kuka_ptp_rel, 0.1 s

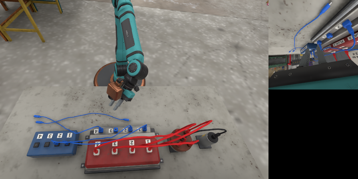R joints 14 -10 118 -50 53 81, 580 -271 131, 25 -69 -68, 94 33 0, 24. Base. Camera 892 -354 720, -50 32 -81, 44 89 8

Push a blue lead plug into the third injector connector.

PTP_REL {A1 1.06, A2 1.34, A3 -2.06, A4 5.77, A5 3.36, A6 -0.43}
